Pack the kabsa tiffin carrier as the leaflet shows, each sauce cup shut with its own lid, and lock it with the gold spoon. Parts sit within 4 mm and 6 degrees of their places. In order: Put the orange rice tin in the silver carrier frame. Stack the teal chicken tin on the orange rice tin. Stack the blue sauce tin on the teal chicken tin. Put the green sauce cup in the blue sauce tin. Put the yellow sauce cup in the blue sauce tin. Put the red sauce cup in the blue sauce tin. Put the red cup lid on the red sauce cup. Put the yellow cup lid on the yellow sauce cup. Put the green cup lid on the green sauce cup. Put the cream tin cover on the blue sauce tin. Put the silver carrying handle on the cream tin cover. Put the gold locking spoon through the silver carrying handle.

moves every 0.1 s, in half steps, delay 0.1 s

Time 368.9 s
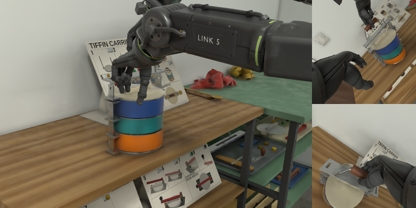C517 R489540484499600494436504576009t512528604i520549606m505550604r492534554l482533549e557476522 L490549430488598515559519422046t513490605i520431605m506431605r492466556l482467550e564513356

R504504503
R504504503
R504504503
R504504503
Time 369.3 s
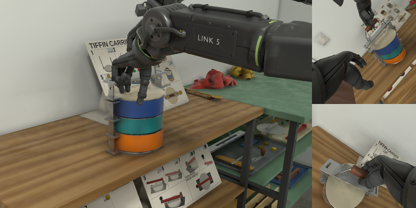C517 R489540484499600494436504576009t512528604i520549606m505550604r492534554l482533549e557477522 L490549430488598515559519422046t513490605i520431605m506431605r492466556l482467550e564513356

R502504502
R502504502
R504504503
R504504503
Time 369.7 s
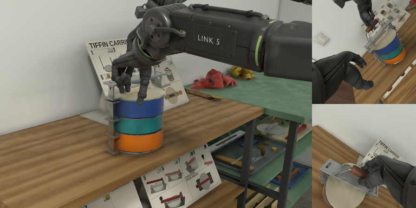C517 R489542484500600494436504576009t512528604i520549606m505550604r492534554l482533549e557478522 L490549430488598515559519422046t513490605i520431605m506431605r492466556l482467550e564513356

R504502501
R504502503e496514499
R504502503
R504504503
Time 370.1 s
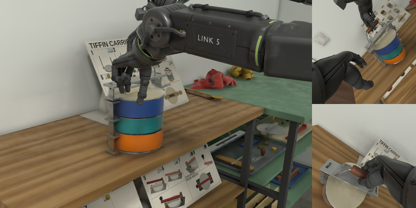C517 R489543484499600494436504576009t512528604i520549606m505550604r492534554l482533549e557478522 L490549430488598515559519422046t513490605i520431605m506431605r492466556l482467550e564513356

R504504503
R504504503
hold
hold
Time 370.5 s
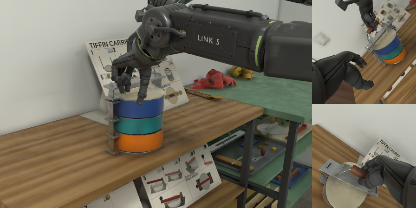C517 R489544484499600494436504576009t512528604i520549606m505550604r492534554l482533549e557480522 L490549430488598515559519422046t513490605i520431605m506431605r492466556l482467550e564513356

hold
hold
R504498501
R504500501
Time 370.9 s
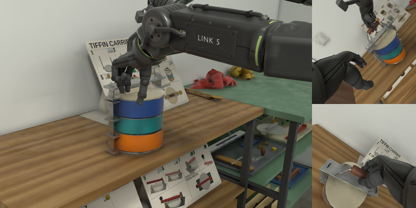C517 R489544485499600494436504576009t512528604i520549606m505550604r492534554l482533549e557480523 L490549430488598515559519422046t513490605i520431605m506431605r492466556l482467550e564513356

R504502501
R502502502
R504504503
R504504503
